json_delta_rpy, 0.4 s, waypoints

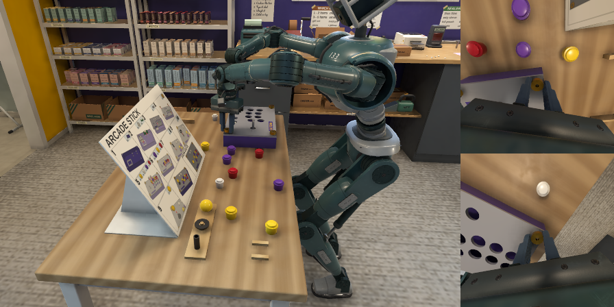R 494 -119 75, 0 0 -100, 66 -75 0, 24. L 493 152 74, 0 0 -100, 94 -35 0, 24. Base. Camera 378 1232 572, 8 -87 -49, -100 -10 0

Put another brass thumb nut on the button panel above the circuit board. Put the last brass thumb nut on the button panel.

{"right": {"position": {"x": 0.7, "y": -0.7, "z": -2.0}, "rotation": {"roll": 0.0, "pitch": 0.1, "yaw": -48.8}, "grip": 0.00}, "left": {"position": {"x": -0.8, "y": -0.6, "z": -1.9}, "rotation": {"roll": -0.2, "pitch": 0.0, "yaw": -35.3}, "grip": 0.00}, "base": {"forward": 0.1, "left": 0.1, "turn_left": 0.0}}
